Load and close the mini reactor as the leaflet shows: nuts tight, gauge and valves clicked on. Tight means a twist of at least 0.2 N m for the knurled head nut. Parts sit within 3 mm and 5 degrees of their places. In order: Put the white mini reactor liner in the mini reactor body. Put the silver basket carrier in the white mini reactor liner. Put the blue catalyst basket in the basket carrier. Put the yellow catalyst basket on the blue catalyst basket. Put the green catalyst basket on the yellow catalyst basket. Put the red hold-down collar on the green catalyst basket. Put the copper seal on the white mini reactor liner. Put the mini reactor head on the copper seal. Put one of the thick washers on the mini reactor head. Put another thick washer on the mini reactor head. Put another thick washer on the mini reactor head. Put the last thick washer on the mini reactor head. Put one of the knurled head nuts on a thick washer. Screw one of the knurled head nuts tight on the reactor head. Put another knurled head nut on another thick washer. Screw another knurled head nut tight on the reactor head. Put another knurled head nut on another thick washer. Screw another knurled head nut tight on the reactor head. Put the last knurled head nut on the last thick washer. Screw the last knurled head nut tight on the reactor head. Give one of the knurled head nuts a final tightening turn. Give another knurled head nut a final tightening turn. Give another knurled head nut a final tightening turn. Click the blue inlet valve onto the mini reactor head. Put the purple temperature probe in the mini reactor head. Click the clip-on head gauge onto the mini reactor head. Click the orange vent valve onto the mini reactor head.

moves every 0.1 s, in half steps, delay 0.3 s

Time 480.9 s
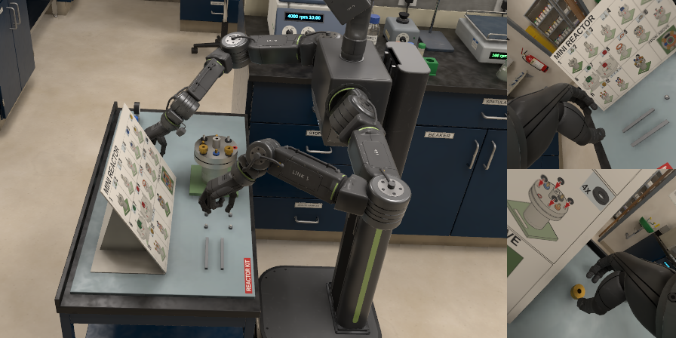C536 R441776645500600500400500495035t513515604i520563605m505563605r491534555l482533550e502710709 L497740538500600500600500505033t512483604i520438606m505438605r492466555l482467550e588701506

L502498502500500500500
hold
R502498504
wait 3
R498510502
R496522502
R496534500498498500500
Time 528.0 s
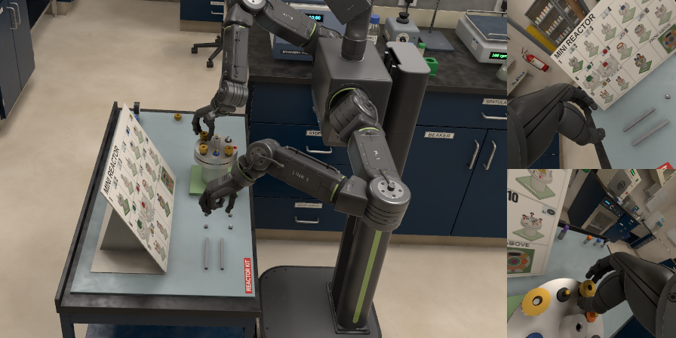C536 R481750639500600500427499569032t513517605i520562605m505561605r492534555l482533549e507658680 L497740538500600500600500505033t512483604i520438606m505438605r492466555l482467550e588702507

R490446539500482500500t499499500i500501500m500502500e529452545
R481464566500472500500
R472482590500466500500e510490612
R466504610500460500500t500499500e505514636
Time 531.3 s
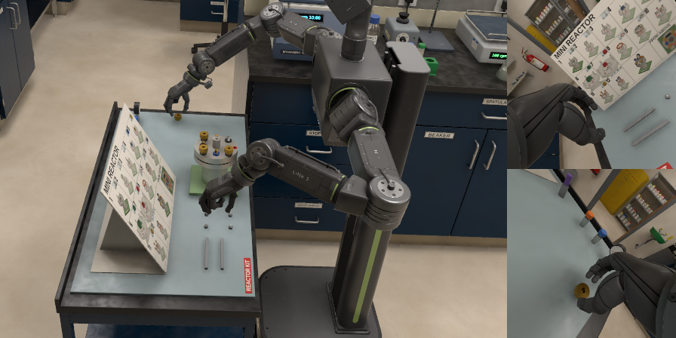C536 R452781723500600500408500461035t512516605i520563606m505563605r492534555l482533550e534699753 L497740538500600500600500505033t512483604i520438606m505438605r492466555l482467550e588702507

hold
Rt500503500i500497500m500497500
R502498500t500505500i500494500m500495500
Rt500505500m500495500
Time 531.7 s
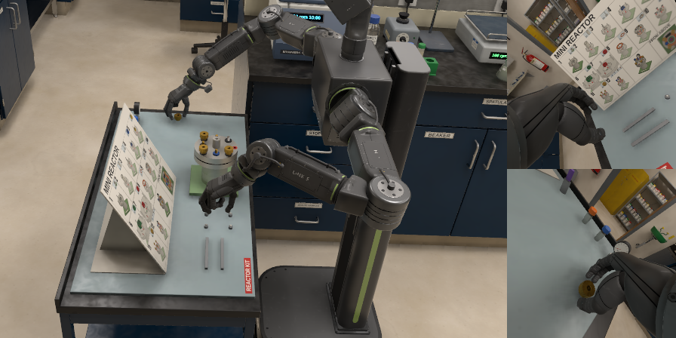C536 R452784723500600500408500461035t512516605i520563606m505563605r492534555l482533550e533700752 L497740538500600500600500505033t512483604i520438606m505438605r492466555l482467550e588702507

Rt500505500i500494500m500495500
Rt500504500i500494500m500495500
Rt500504500i500494500m500495500
Rt500501500i499498500m500499500
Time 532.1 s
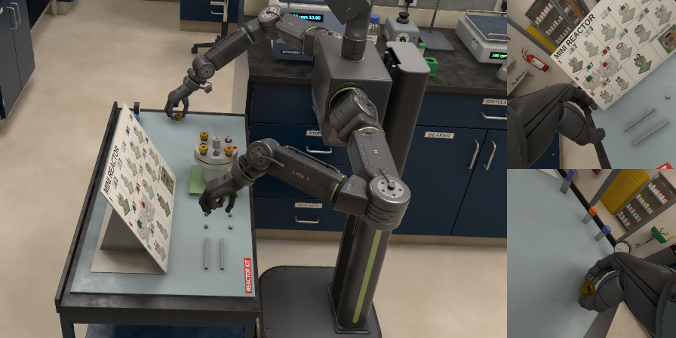C536 R452785723500600500408500461025t513520605i520558606m505558605r492534555l482533550e533700752 L497740538500600500600500505033t512483604i520438606m505438605r492466555l482467550e588702507

Rt501508498i499497499m500497499
Rt501516495i499494497m500494497r500500497l500500498
Rt502519494i499491497m500492497
Rm500492496
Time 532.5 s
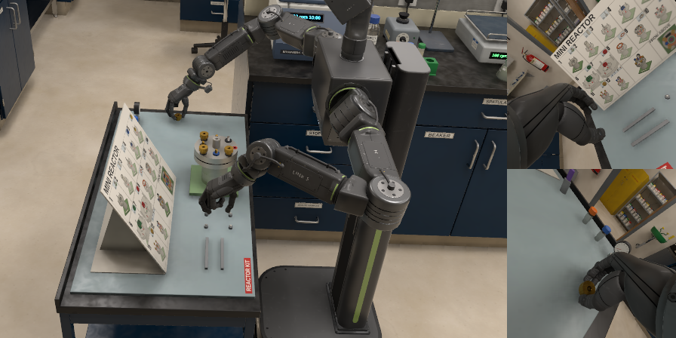C536 R452784723500600500408500461021t513521605i520554606m505555606r492534555l482533550e533700752 L497740538500600500600500505033t512483604i520438606m505438605r492466555l482467550e588702507

Ri498490497m499490496r500500498l501500498
Rr500500498
Rt501518494r500500498l500500498
hold
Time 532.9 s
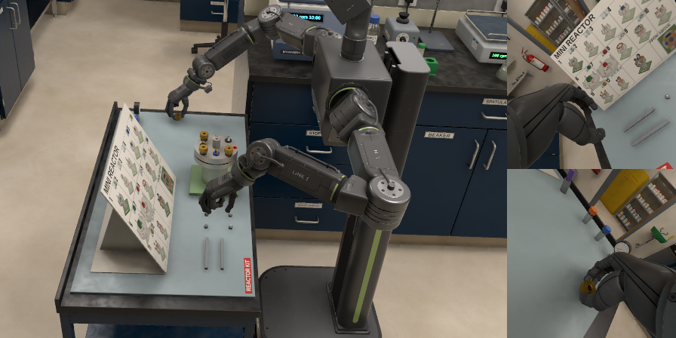C536 R452785723500600500408500461018t513523604i521553605m505555605r492534552l482533548e533700752 L497740538500600500600500505033t512483604i520438606m505438605r492466555l482467550e588702507

Rr500500498l500500498
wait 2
Rr500501498l500501499
hold
R502498498
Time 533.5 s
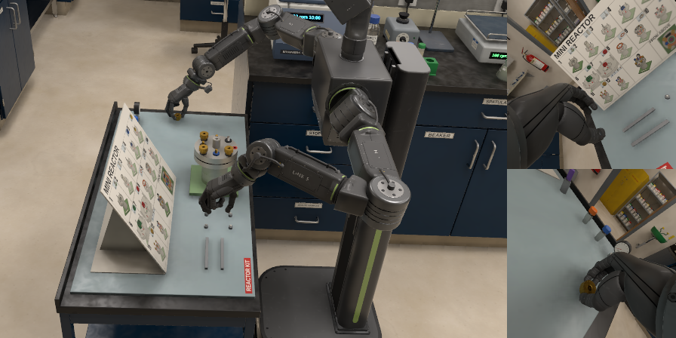C536 R452784723500600500408500461018t513523604i520553605m504555605r492534549l482533544e533700752 L497740538500600500600500505033t512483604i520438606m505438605r492466555l482467550e588702507

hold
Rt500518494r499501499l500501499
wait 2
R509482489498494500500
R515466474498488500500
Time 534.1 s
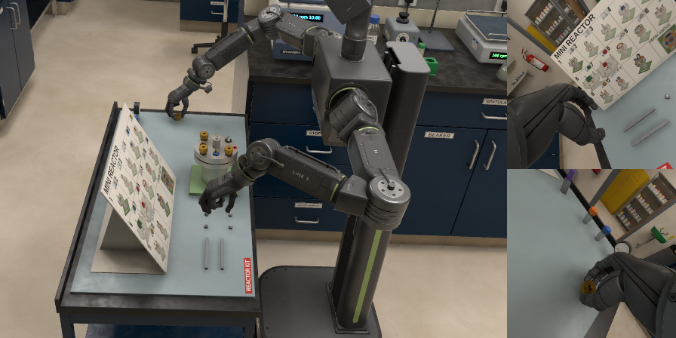C536 R452784723500600500408500461018t513523604i520553605m504555605r492535547l482535543e533700752 L497740538500600500600500505033t512483604i520438606m505438605r492466555l482467550e588702507

R529450451500476500500
R543444429500464500500
R553440412500456500500
R558438403500452500500e513480509
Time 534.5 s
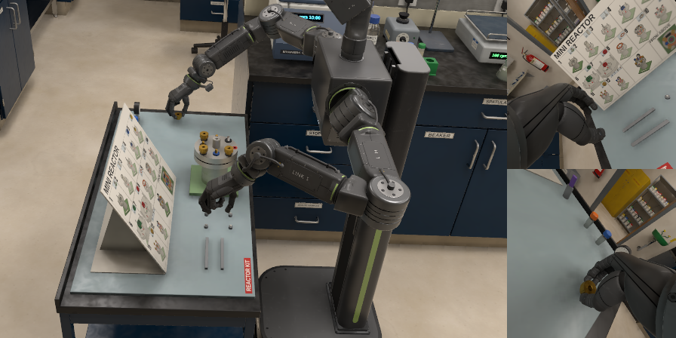C536 R453782721500600500409500458018t512523604i520553605m504555605r491535547l482535543e534700753 L497740538500600500600500505033t512483604i520438606m505438605r492466555l482467550e588702507

R561436399500448500500e507478505
R561436399500448500500e502480502
R563436399500448500500e498484498
R563436399498448500500e491484493
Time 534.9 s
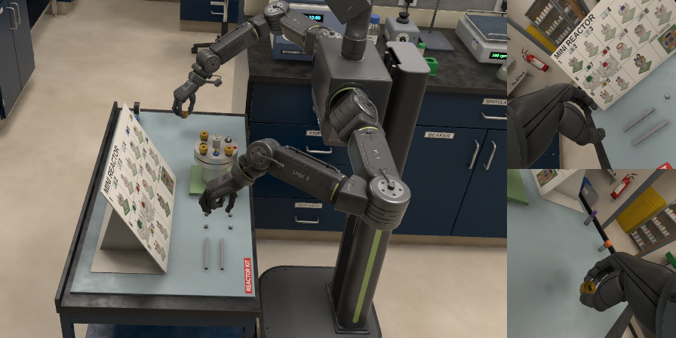C536 R461772707500600500422500438018t512523604i520553605m504555605r491535547l482535543e537697755 L497740538500600500600500505033t512483604i520438606m505438605r492466555l482467550e588702507

R563436397498446498500e481480488
R563438397500446498500
R563440395500448498500
R563444395500448500500
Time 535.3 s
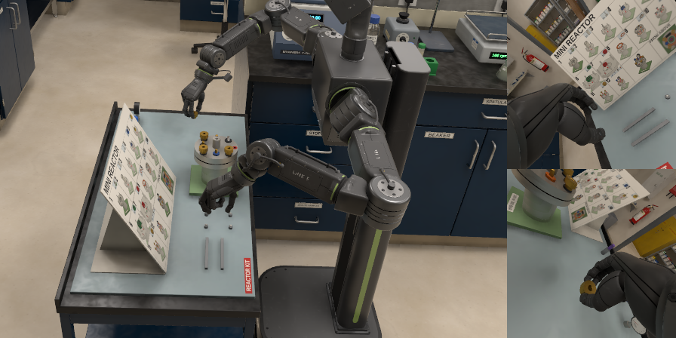C536 R470762691499600500442500418018t512523604i520553605m504555605r491535547l482535543e537694755 L497740538500600500600500505033t512483604i520438606m505438605r492466555l482467550e588702507

R563446393498448500500
R565450392500448500500
R565454392500448498500e440476452
R566460390500448498500e436478445
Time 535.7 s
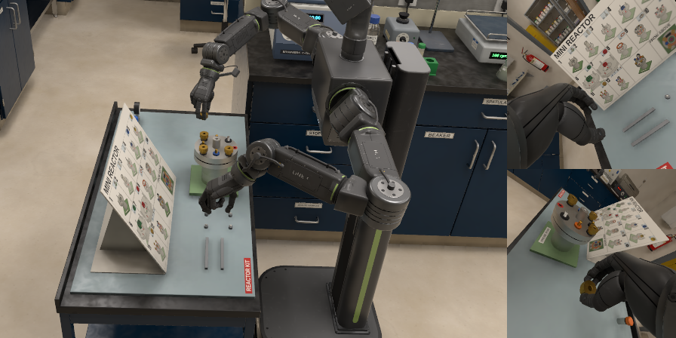C536 R480753674499600501468500405018t512523604i520553605m504555605r491535547l482535543e532691752 L497740538500600500600500505033t512483604i520438606m505438605r492466555l482467550e588702507

R566470390500448498500e430482433
R567480392498450500500e432488427
R558490405498456500500e438496428
R548498424498466500500e451498439
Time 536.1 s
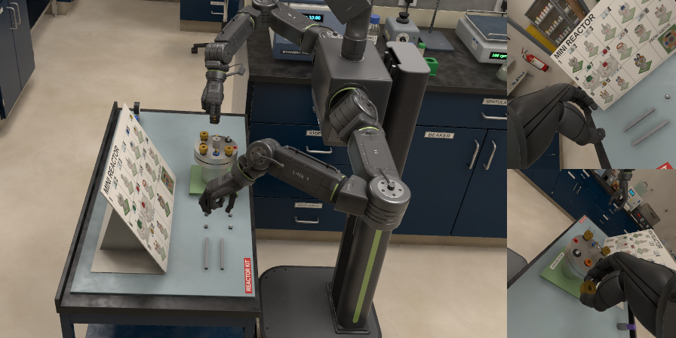C536 R490746657499600501496501400018t512523604i520553605m504555605r491535547l482535543e524687746 L497740538500600500600500505033t512483604i520438606m505438605r492466555l482467550e588702507

R531502452498478498500
R518502476
R507500493
hold
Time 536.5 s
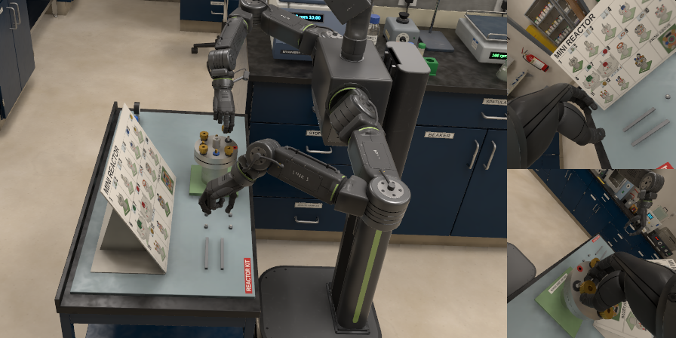C536 R498745642499600500519501402018t512523604i520553605m504555605r491535547l482535543e513686735 L497740538500600500600500505033t512483604i520438606m505438605r492466555l482467550e588702507

hold
hold
hold
hold
R502500504
